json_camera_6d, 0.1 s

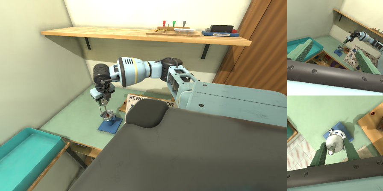R -231 34 600, -26 59 76, 66 -47 59, 43. L -371 300 -118, -17 -56 81, 96 -28 1, 110. Base. Head -61 39. Camera 631, 0 -78 -63
{"right": {"position": [-0.231, 0.034, 0.600], "rotation": [-0.705, -0.655, 0.270, 0.660, -0.468, 0.588], "gripper": 0.043}, "left": {"position": [-0.371, 0.300, -0.118], "rotation": [-0.220, -0.778, -0.588, 0.961, -0.276, 0.005], "gripper": 0.110}, "base": [0.000, 0.000, 0.000], "head": [-1.063, 0.676]}

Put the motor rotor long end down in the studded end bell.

{"right": {"position": [-0.230, 0.038, 0.603], "rotation": [-0.705, -0.656, 0.270, 0.660, -0.468, 0.588], "gripper": 0.033}, "left": {"position": [-0.370, 0.300, -0.118], "rotation": [-0.220, -0.778, -0.588, 0.961, -0.276, 0.005], "gripper": 0.110}, "base": [0.000, 0.000, 0.000], "head": [-1.062, 0.676]}
